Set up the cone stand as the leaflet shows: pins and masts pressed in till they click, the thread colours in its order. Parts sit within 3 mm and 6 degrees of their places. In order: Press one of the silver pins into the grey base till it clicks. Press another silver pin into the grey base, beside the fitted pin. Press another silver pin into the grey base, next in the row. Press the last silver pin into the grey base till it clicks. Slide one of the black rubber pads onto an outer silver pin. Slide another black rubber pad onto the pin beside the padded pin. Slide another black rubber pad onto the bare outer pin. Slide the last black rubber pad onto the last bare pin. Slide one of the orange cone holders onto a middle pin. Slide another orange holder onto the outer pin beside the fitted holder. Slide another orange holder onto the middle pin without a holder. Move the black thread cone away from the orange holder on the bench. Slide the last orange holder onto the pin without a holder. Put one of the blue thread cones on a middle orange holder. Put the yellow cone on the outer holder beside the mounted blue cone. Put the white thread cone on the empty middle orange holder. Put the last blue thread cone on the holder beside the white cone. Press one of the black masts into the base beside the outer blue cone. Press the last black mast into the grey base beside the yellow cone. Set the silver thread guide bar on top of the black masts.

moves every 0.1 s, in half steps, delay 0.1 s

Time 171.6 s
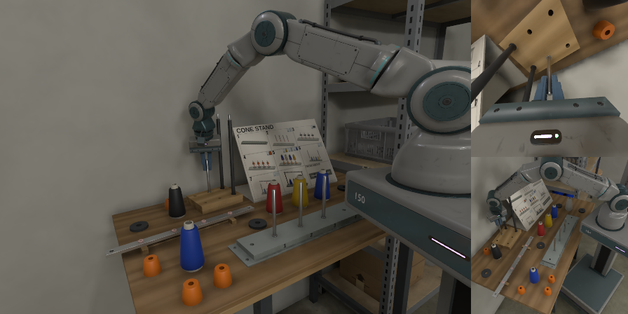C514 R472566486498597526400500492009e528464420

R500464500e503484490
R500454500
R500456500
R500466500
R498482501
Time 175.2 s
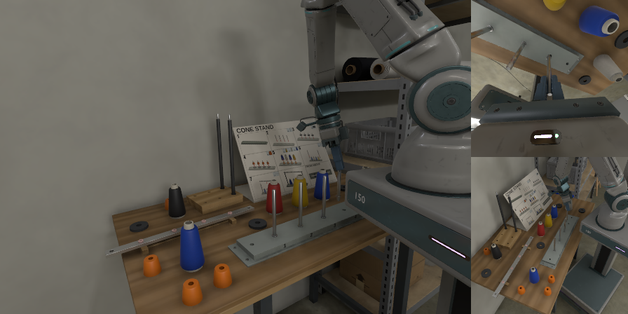C514 R580558440522597487549500587009e554428402

R500500500500500500500
hold
hold
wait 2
R503504498
R508512497
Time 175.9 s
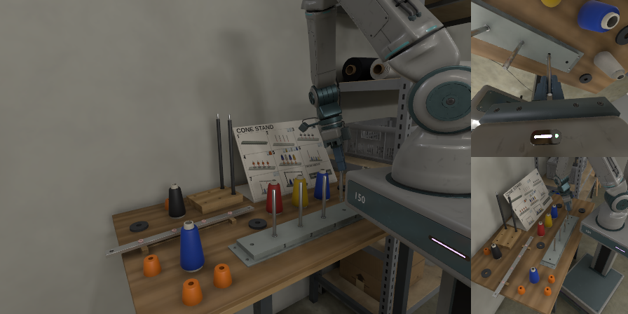C514 R581559440523597487550500586009e554428403

R511518494
R511520494
R508518497
R503514498
R500510500
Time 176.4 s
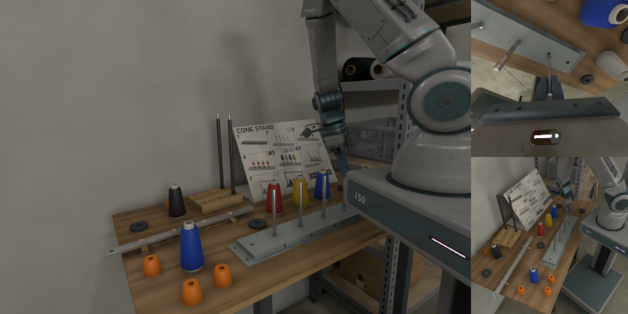C514 R583564439523596487550500586009e554430407

R500508500
R500510500
R500514500
hold
hold
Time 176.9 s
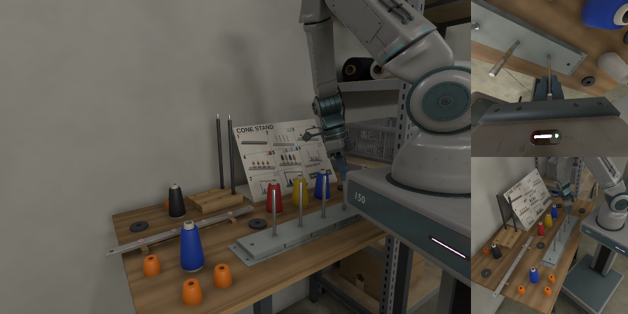C514 R583567439523596487550500586009e553432410

hold
R502506499500500503500
R503512498501500504500
R502516496
R500516497501500502500
R499516498
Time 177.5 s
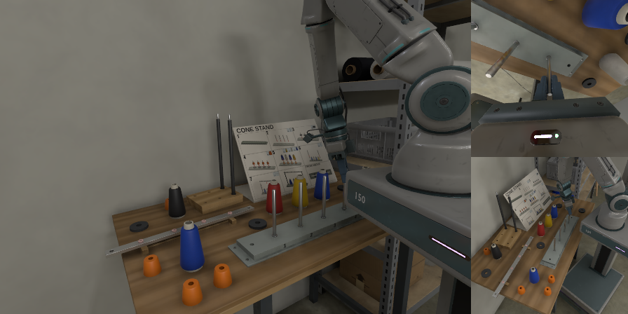C514 R584568439521597488550500586009e554432412

R500514500498500501500
hold
hold
R499512498
hold
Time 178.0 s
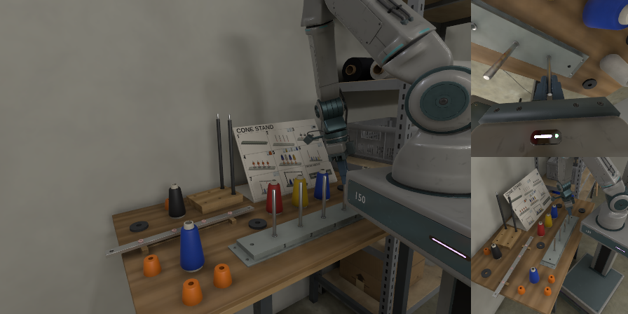C514 R584569439521597488550500586009e554433413

R499510498
R499504498
R499496498
R499494498
hold
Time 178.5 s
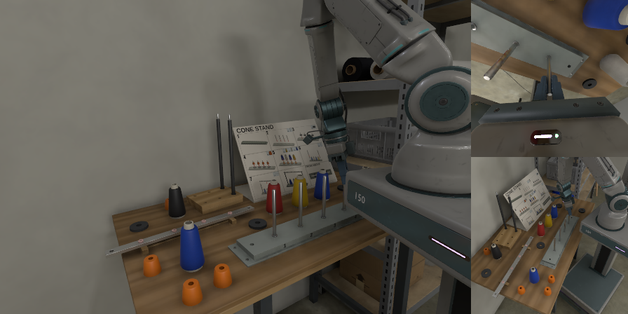C514 R584569439521597488550500586009e554433412

hold
R499494498498500501531
hold
R500496500
hold
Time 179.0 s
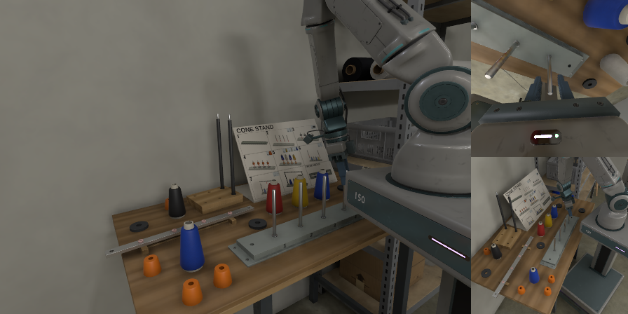C514 R584569438521597488550500586040e554432412

R498492501
R495478504
R490460507
R485444516
R487444530500500497500
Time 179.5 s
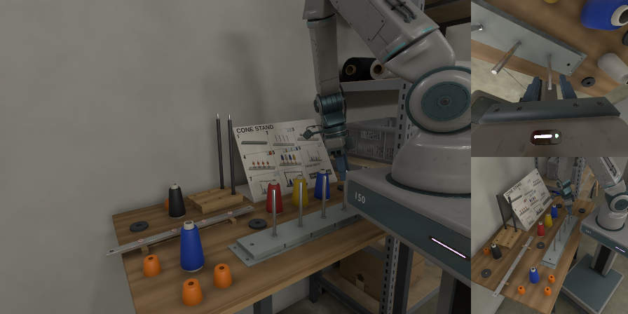C514 R583564439520597488550501586040e555430408

R497458542499500496500
R511484562496502495536e484520525
R527510580495502494500
R537534590495500494500
R541548592495500494500
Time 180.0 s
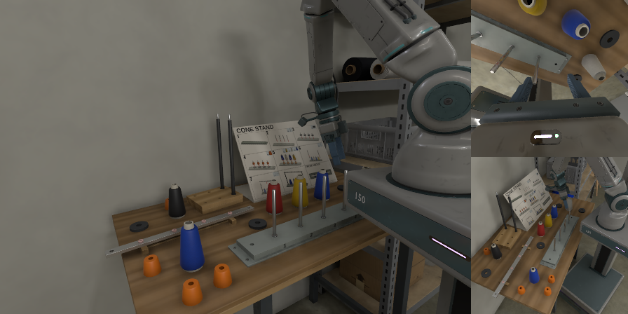C514 R584556453524596486551500586076e554431409

R543556590497500492500
R540562590497498492500
R539564588497498492500
R539566588497500492500
R536564585498500494500
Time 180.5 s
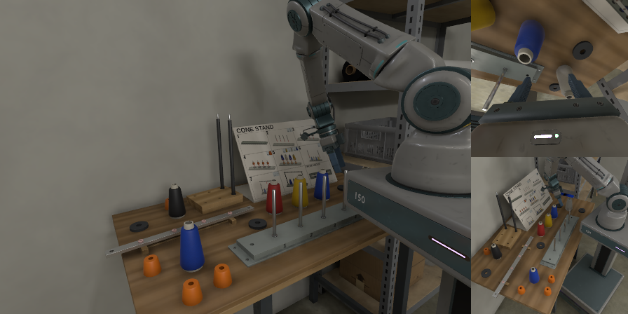C514 R595571477531593481551501586076e552452434

R536560578498500494500
R531548564499498496500
R521534544499498496500
R512520526
R506508511500500497500
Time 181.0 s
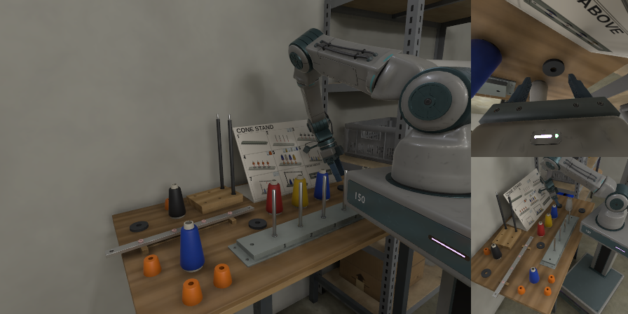C514 R603585496536591478550501586076e557472449

Re492508499
hold
R499500498
hold
hold
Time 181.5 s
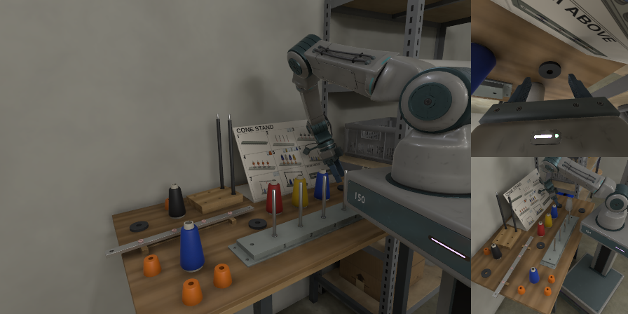C514 R604586497537590478550500586076e556475450

hold
R508506497
R515516494
R516528491
R516534491
R513532490
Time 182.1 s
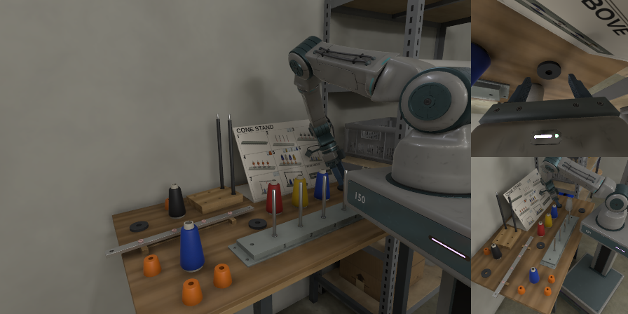C514 R607589496537590479550500586076e557477451

R510524493
R505512496
hold
hold
R500498500500500500460
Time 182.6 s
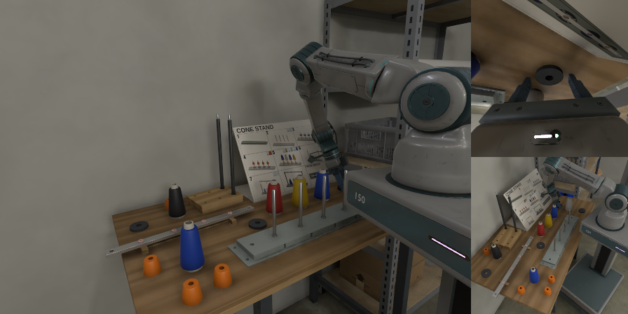C514 R609595495537590479550500586076e558480453

R500498500500500500460
R500500500500500500460
R500500500500500500490
R500498500500500500490
R500486500500500500490
R499472498
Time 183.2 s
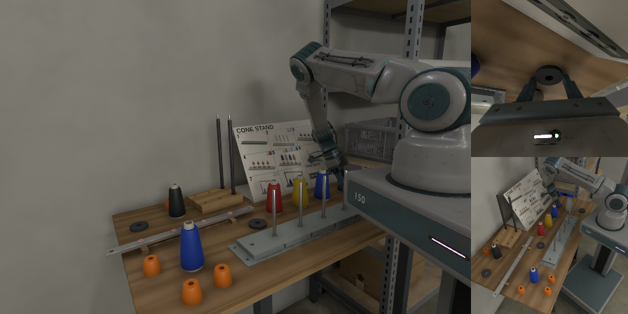C514 R609594495537590478550500586055e558479453

R494460489501502502500
R491456482
R490462480500504500500
R491474482
R494488489
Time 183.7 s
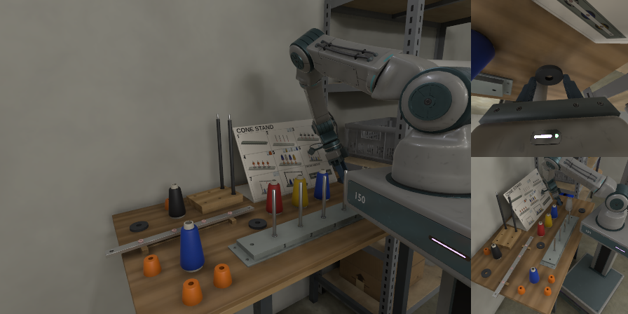C514 R607585492536591479552500586055e557471449

hold
hold
hold
R496486491500502500500
R489470478500504500500
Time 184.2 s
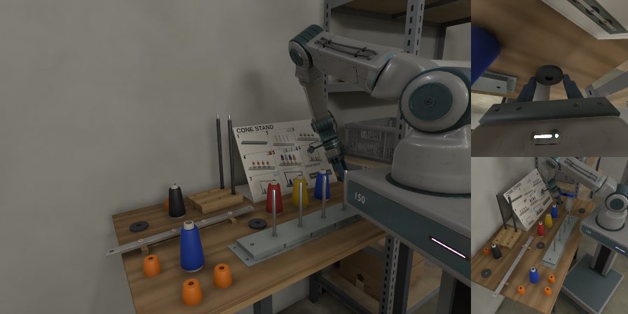C514 R606583490536591478552500585055e556469448

R479450456500506500500
R470432437500508500500e472436443
R466424425500510500500
R464424419500510500500
R465428414499510498500
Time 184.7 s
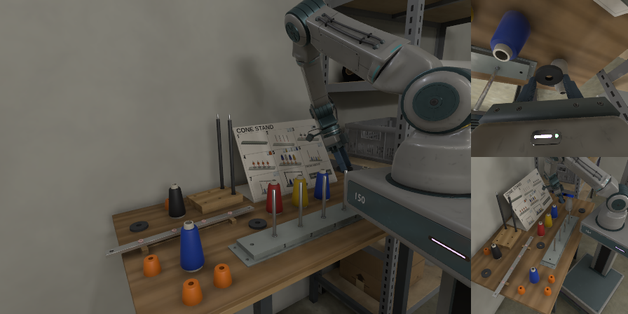C514 R599567475534591476558499581055e551455436

R463432408497510500500
R463440400497512500500
R463452398496514498500
R464474402498514497500
R465496414499512498500e488476444
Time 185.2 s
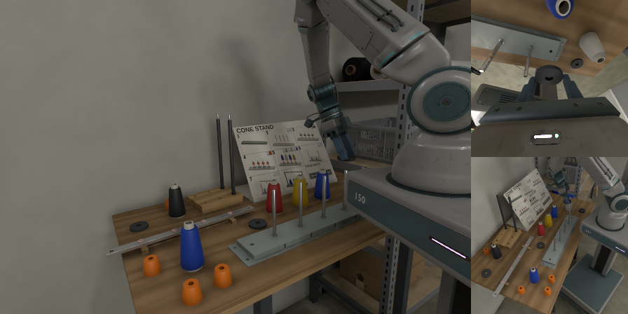C514 R590552450531591472567500575055e549436412

R475512436500510500500e488492467
R484518462
R491514482498502501500
hold
hold
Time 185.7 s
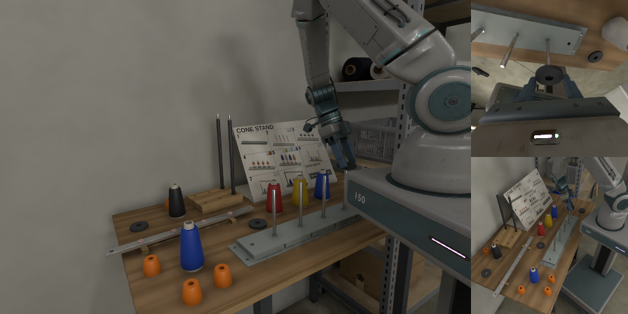C514 R584555437530591470571500571055e547433404

hold
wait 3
R500504500
R500508500
R500514500
R500522500
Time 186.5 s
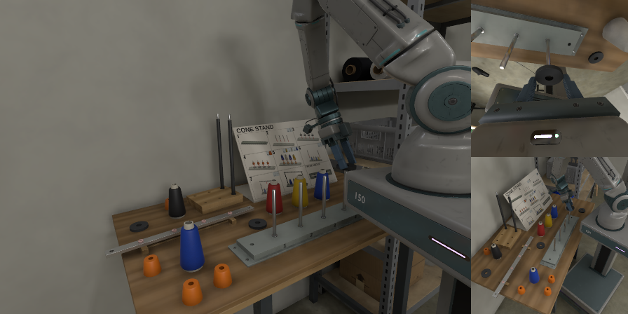C514 R584556437530591470571500571055e547434405

R500536500
R500552500
R500572500
R500584500
R500586500
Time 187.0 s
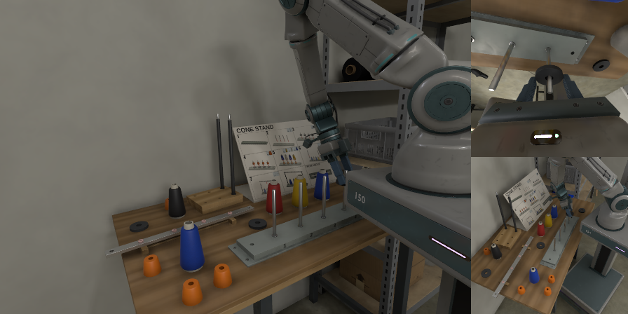C514 R584570437530590469571500571055e543442413

R499580498
R500566497
R500548500
R500528500
R500514500e495514506
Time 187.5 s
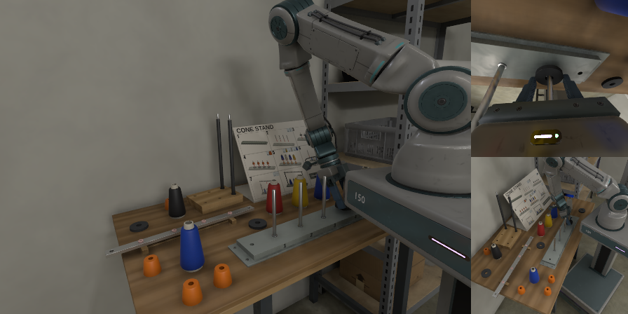C514 R584588437530590470571500571055e540456426

hold
hold
hold
R501500502
R500502503
hold
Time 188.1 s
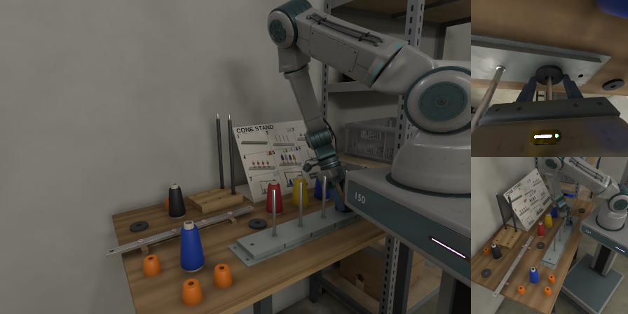C514 R584589438530591470571500571055e539458427

R500504500
R500506500
R500508500
hold
hold
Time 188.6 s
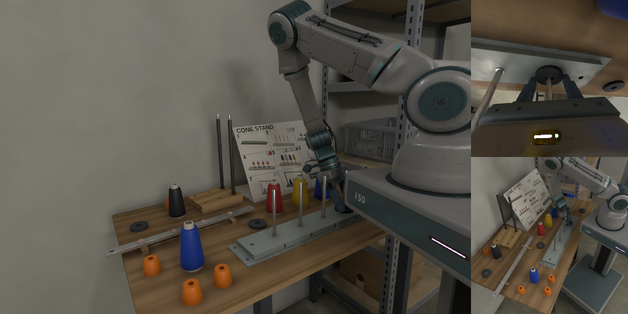C514 R584590438530591470571501571055e539458428

hold
R500504500502500499521
hold
hold
hold
R497490502
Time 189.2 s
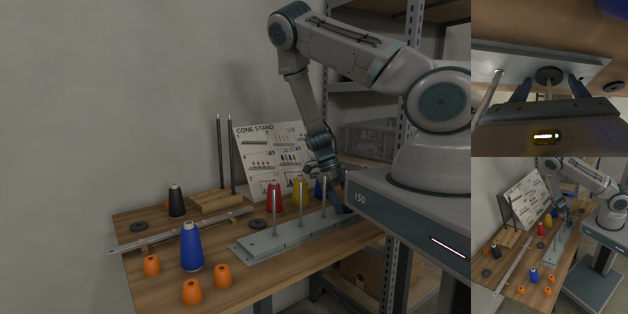C514 R584591438530591470571500571076e539459428

R492478506
R487460512
R483442520500502500500
R483424528500504500500
R487410530500508500500
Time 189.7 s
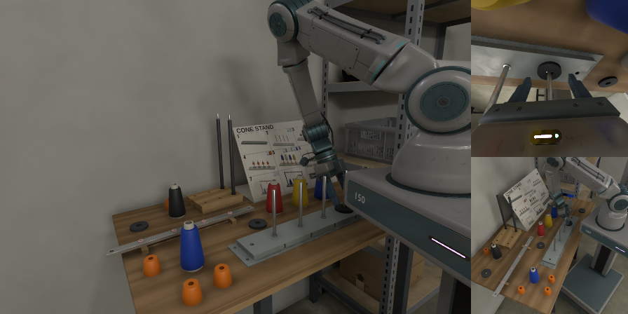C514 R582582440530591470571500570076e539453423

R500406530500516500500
R516412528500524500500e528458477
R537430522500532500500
R556450515500538500500
R578472511500546500500
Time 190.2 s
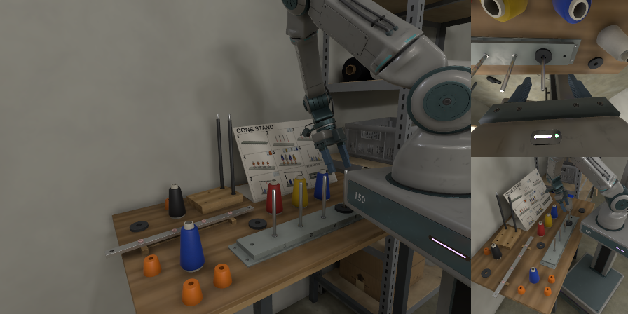C514 R584560448523591466582500557076e545440415

R593492510500552500500
R597512510502554499500
R596528511502554499500
R591542514502554499500e559550586
R585554516500552500500e562560586
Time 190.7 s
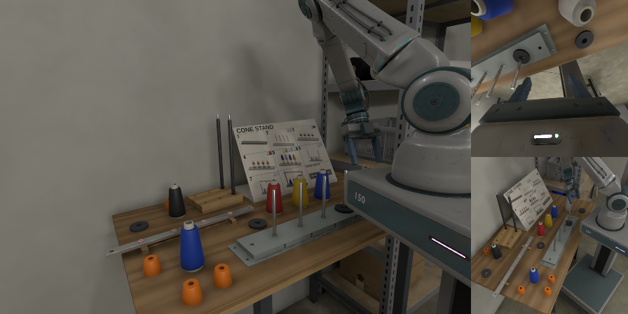C514 R608559451506591460599500513076e560443431

R578562517500552500500e570566583
R573570518500552500500
R566574515500548500500
R555572514500540500500
R541558512500530500500
